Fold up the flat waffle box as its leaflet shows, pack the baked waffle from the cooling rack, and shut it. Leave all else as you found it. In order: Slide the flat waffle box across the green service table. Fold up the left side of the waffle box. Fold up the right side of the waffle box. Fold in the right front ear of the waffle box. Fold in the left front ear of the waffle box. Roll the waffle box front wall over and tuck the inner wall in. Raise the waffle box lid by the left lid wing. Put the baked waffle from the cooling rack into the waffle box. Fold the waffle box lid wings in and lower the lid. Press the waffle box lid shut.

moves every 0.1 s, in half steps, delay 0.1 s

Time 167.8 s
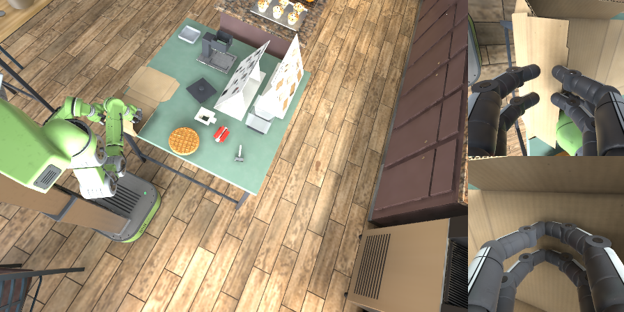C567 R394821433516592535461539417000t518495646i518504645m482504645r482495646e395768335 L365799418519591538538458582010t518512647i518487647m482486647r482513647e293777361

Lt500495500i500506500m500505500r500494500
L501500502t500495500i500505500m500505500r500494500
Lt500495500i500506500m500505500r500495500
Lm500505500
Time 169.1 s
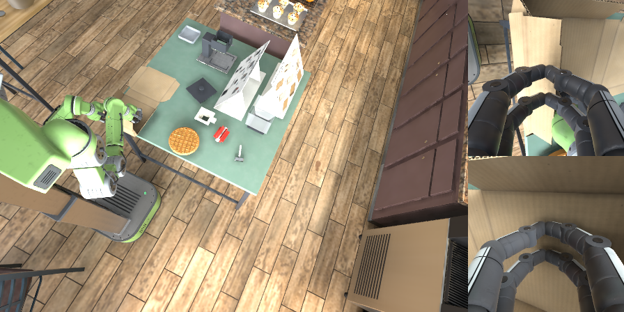C567 R394821433516592535461539417000t518495646i518504645m482504645r482495646e395768335 L365796418519591538538458582000t518504646i518494647m482495646r482504646e295777362

L501494502
hold
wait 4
L502502504
hold
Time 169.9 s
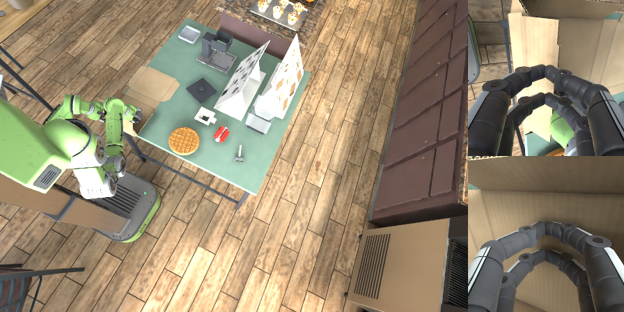C567 R394821433516592535461539417000t518495646i518504645m482504645r482495646e395768335 L365796418519591538538458582000t518504646i518494647m482495646r482504646e296776362

hold
hold
L498500505
L495498509
L496498511502500499500
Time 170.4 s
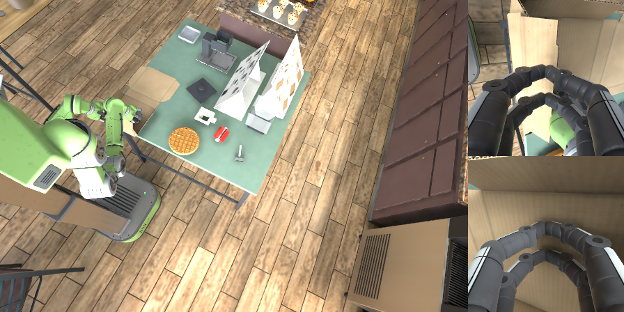C567 R394821433516592535461539417000t518495646i518504645m482504645r482495646e395768335 L365796419519591538538458582000t518504646i518494647m482495646r482504646e296776362

L496498511
L499500512
L503500512
L505502511
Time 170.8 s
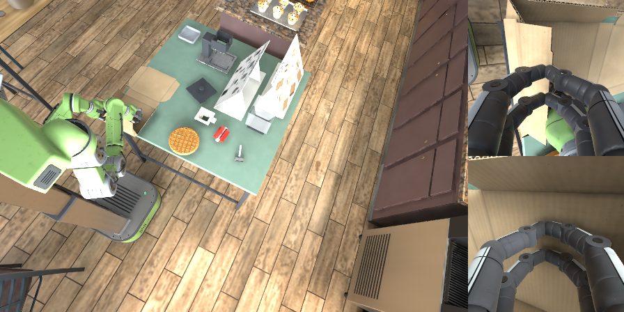C567 R394821433516592535461539417000t518495646i518504645m482504645r482495646e395768335 L365795421519590539538457582000t518504646i518494647m482495646r482504646e296776362

L504504509
hold
L502500504
hold
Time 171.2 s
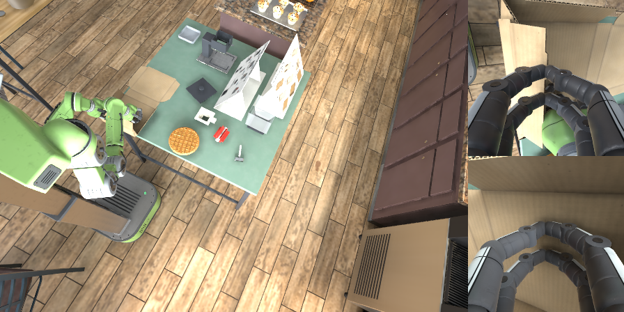C567 R394821433516592535461539417000t518495646i518504645m482504645r482495646e395768335 L365796422519590539538457582000t518504646i518494647m482495646r482504646e297777363

hold
L503504501
L504508503501500502500
L504508505
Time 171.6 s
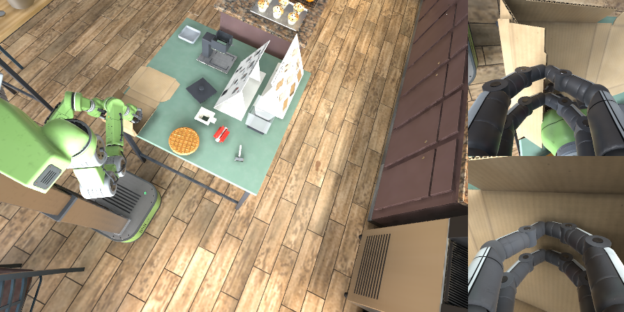C567 R394821433516592535461539417000t518495646i518504645m482504645r482495646e395768335 L365796422519590539538457582000t518504646i518494647m482495646r482504646e297777363

L503506505
L503506505498498501500t500478487i500533479m500531480r500468479
L503508505t500482490i500528484m500525485r500474484
L502510504500500500500t500486493i500522489m500520490r500479489
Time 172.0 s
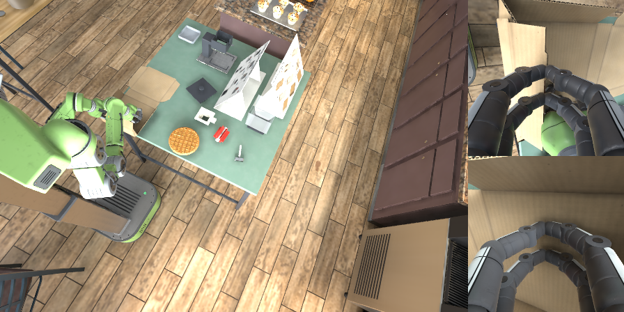C567 R394821433516592535461539417000t518495646i518504645m482504645r482495646e395768336 L366797423518590539537457582000t518504646i518494647m482494646r482504646e298777363

Lt500490496i500515493m500514494r500485493
L502512504t500494498i500510496m500508497r500491496
L503512505t500494497
L503514505
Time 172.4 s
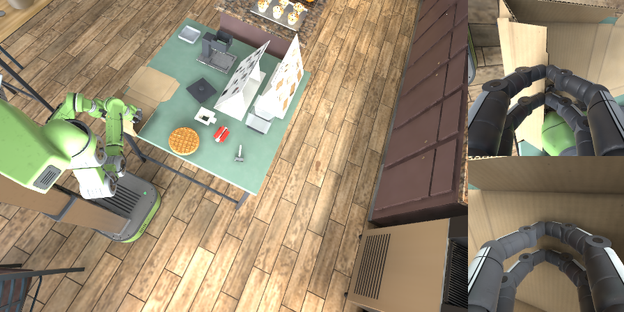C567 R394821433516592535461539417000t518495646i518504644m482504645r482495646e395768336 L366797423518590539537457582000t518505647i518494647m482494647r482505647e298777363

L503516505
L503518507
Rm500467477 L503520507
R500526496 L504522509
L504524509
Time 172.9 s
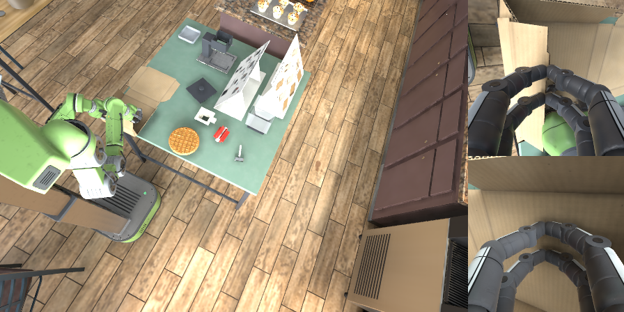C567 R394821433516592535461538417000t518495646i518504644m482504645r482495646e395768336 L366797423519590540537456582000t518506647i518495646m482494646r482505647e298777363

L504526509
L504528509
L504528509
hold
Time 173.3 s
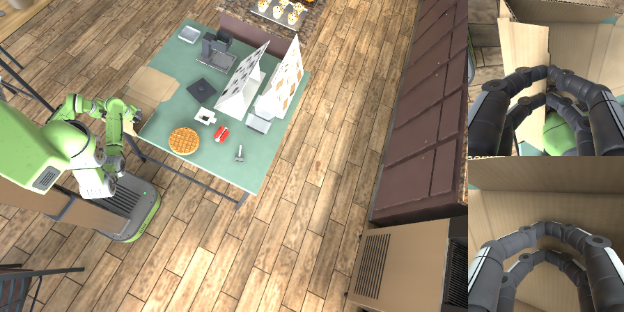C567 R394821433516592535461538416000t518495646i518504644m482504645r482495646e394768336 L366798423519590540537456582000t518507647i518495646m482494646r482506647e297777363

hold
L504522509
L503518507
L503514505
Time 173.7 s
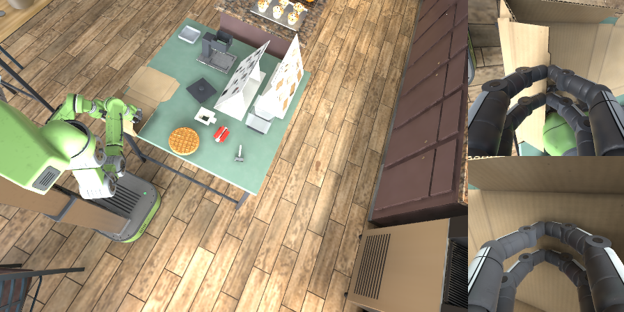C567 R394821433516592535461538417000t518495646i518504644m482503645r482495646e394768336 L366798422519590540537456582000t518507647i518495646m482494646r482506647e297777363

L502508504
L501504502
L500500500
L499496498
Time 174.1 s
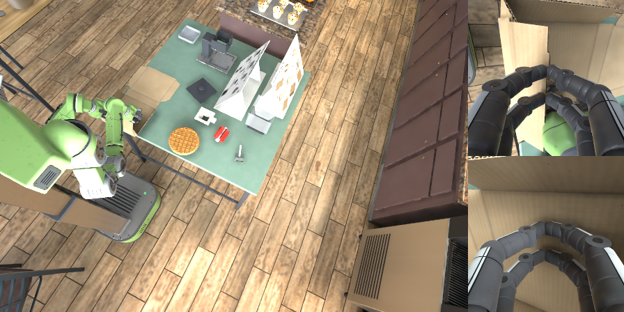C567 R394821433516592535461539417000t518495646i518504644m482504645r482495646e395768335 L366797422518590539537457582000t518506647i518495647m482494647r482505647e297777363

R502524495 L499492498
L492492497m500509496
L483496497t500492497i500512495m500510496r500488495
L479498497t500491496i500513494m500512495r500487494
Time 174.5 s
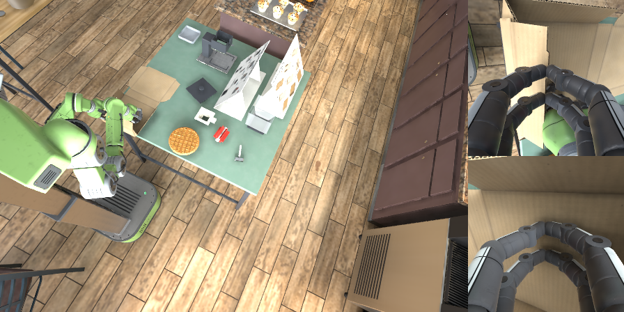C567 R394821433516592536461539417000t518495646i518504644m482504645r482495646e395768335 L364796422518590539537457582000t518506647i518494647m482494647r482505647e296776362

L479498499t500490495i500514493m500513494r500486493
Lt500490495i500515493r500486493
L496502502t500489495i500516492m500515493r500484492
Lt500488494i500518491m500517492r500482491
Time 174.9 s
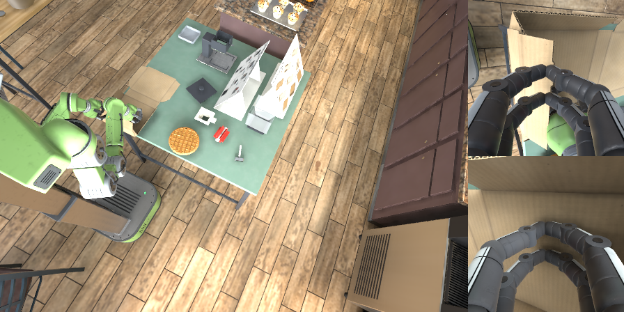C567 R394821433516592536461539417000t518495646i518504644m482504645r482495646e395768335 L361795421518590539537457582000t518505647i518494647m482494647r482505647e294776360

Lt500487494i500519490m500518491r500481490
Lt500486493i500520489m500518490r500480489
Li500521489m500519490r500479489
Lt500485492i500522488m500520489r500479488
L500500500t500484492i500523487m500521488r500477487
Lt500483491i500525486m500522487r500476486
Li500526485m500523487r500475485
Lt500482490m500524486r500474484
Li500528483m500525485r500473483
Lt500481489i500529482m500526484r500472482
Lt500480488i500530481m500528483r500471481
Lt500479487i500531480m500529482r500470480
Lt500478486i500533478m500531480r500468478
R500526496505500497500 Lt500477486i500534477m500531479r500467477
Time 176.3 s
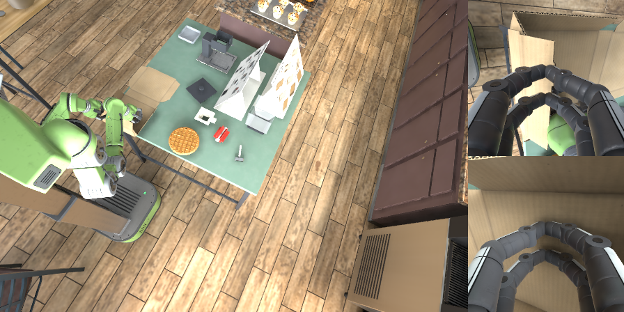C567 R394821433516592536461539417000t518495646i518504644m482504645r482495646e395768335 L361795421518590539537457582000t518504646i518494647m482495646r482504647e294776360

R499530494507500497500 Li500535476m500532478r500466476
R501532493508500494500 Lt500476485i500536475m500533477r500465475
R501532493508500494500 Lt500475484i500537474m500534476r500464474
R501534493511500495500 Lm500535476
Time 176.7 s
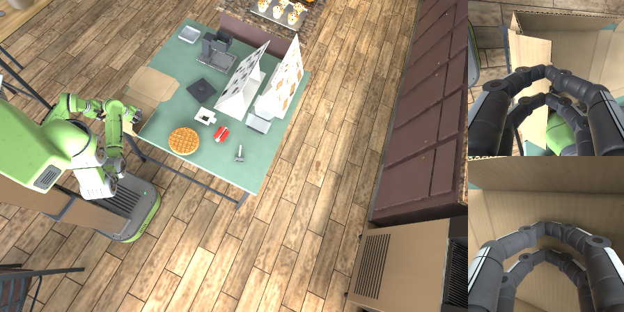C567 R394821432517591538461542418000t518495646i518504644m482503645r482495646e395769334 L361795421518590539537457582000t518504646i518494647m482495646r482504646e294776360

R501534493511500495500
R501534493510500493500
R501534493508500494500
R502534495509500496500
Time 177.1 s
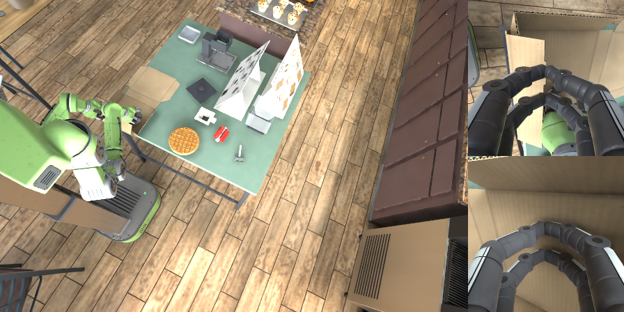C567 R394821432520588544463548421000t518494646i518503644m482503644r482494646e395770330 L361795421518590539537457582000t518504646i518494647m482495646r482504646e294776360

R502534495511500495500
R501534493510500493500r500536475
R502534495508500494500
R502532495507500497500
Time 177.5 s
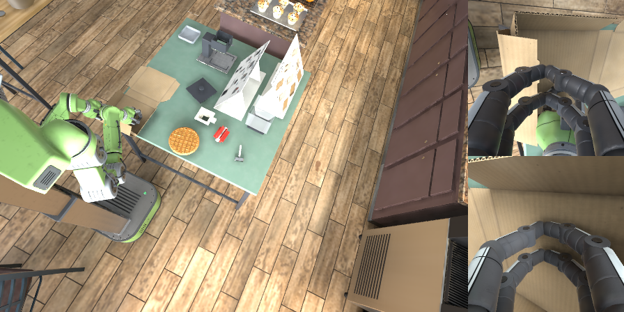C567 R394821432522585549464553424000t518494646i518503644m482502644r482494646e395770328 L361795421518590539537457582000t518504646i518494647m482495646r482504646e294776360

Rt500526484 L502502504
hold
hold
L498506496t500477485i500535476m500532478r500466476
L494510487t500486492i500523487m500521488r500478487
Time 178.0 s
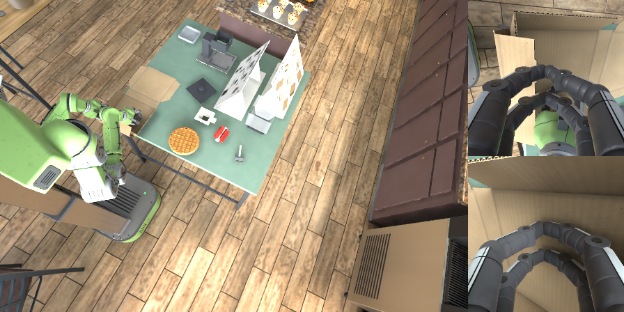C567 R394821432523583550464555425000t518494646i518503644m482502644r482494646e396771326 L361796420518590539537457582000t518504646i518494647m482495646r482504646e293776360

L490512485t500503499i500501497m500500498r500500497
R503534496 L490514485t500504501i500498500m500497501r500503500
L490516485t500508501i500492500m500492501r500509500
L490514485t500504501i500496501m500496501r500504501
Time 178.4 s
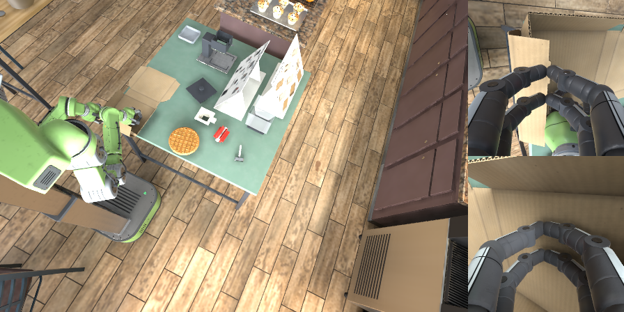C567 R394821432523583550464555425000t518494646i518502644m482502644r482493646e396771326 L358798416518590539537457582001t518509647i518492646m482492646r482508646e288776358

L491514486t500508500i500492500m500492500r500508500
L491516486t500502500i500498500m500498500r500502500
L492516484t500506500i500493500m500493500r500507500
L492514484497502499500t500502500i500497500m500498500r500503500
